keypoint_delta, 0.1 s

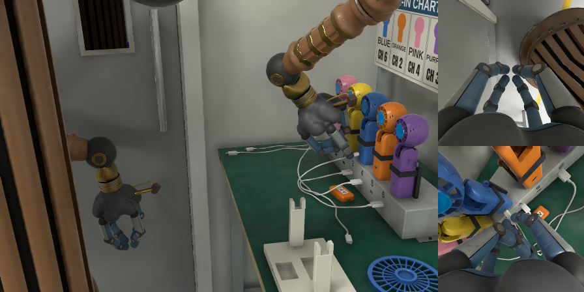R 316 475 1094, 61 79 6, -79 61 -8, 0, tips 0 34 114, 11 2 180, -1 -8 139, -13 -1 180. L -276 716 1074, 13 99 9, 82 -6 -57, 16, tips 0 18 179, 18 0 178, 0 -18 179, -17 0 178. Base. Camera 1386, -1 38 93, 100 4 0

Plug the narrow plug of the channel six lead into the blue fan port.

R502500500500500501500500501t500499504i496493499m499493490r506501499 L500500500497501503504500497t500500500i500500500m500500500r500500500 B500500500
